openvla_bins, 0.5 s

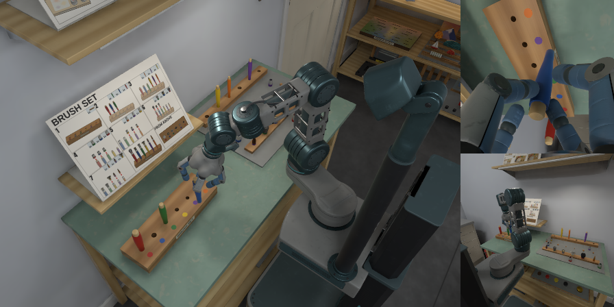R -101 85 1205, -30 57 76, -16 76 -63, 17, tips 0 -10 157, 37 0 157, 0 26 158, -37 0 158. Base. Camera 1184, 0 -65 -76

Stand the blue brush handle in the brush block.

84 182 82 129 103 100 4 128 128 128 128 128 128 128 128 128 128 128 128 128 128 128
